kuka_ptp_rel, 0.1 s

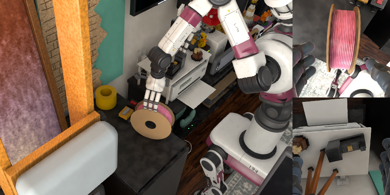R joints 151 -5 51 88 -36 -62 -28, 527 61 325, 0 0 -100, 0 100 0, 126, tips 0 -75 145, 23 74 147, 0 74 147, -23 74 147. L joints 153 -9 -43 123 55 -41 37, 441 419 236, 0 0 -100, 42 -91 0, 85, tips 0 51 145, 23 -51 146, 0 -51 146, -23 -51 146. Torso joints 131. Camera -121 1204 1206, 43 -56 -71, -74 -67 8

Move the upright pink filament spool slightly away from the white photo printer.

L: PTP_REL {A1 -1.68, A2 1.87, A3 1.68, A4 -0.25, A5 2.10, A6 2.64, A7 -1.71}
L: GRIP(78.6)
